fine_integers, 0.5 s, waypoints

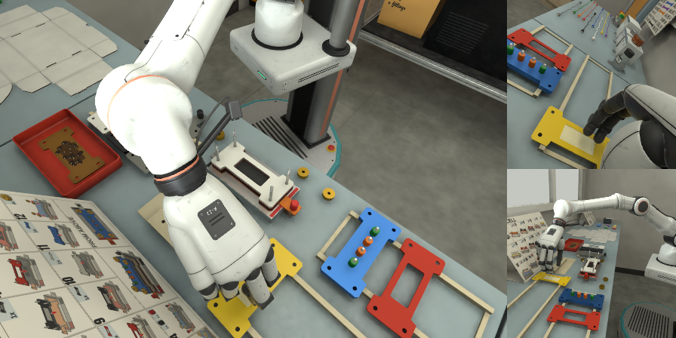R 560 609 61, 0 1 -100, -14 99 1, 57, tips 21 27 177, 33 106 178, 9 106 178, -14 58 94, -30 56 85. Base. Camera 632 753 561, -32 -48 -82, -85 53 2
56027,60920,6059,-2262,31298,101,5734,2100,2693,17658,3340,10564,17807,861,10551,17797,-1388,5766,9362,-2996,5585,8463,0,0,0

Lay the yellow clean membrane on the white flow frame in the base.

54599,64357,5084,-3919,31211,278,5706,2100,2764,17662,3339,10566,17804,860,10642,17809,-1389,5759,9332,-2996,5568,8420,3,28,9
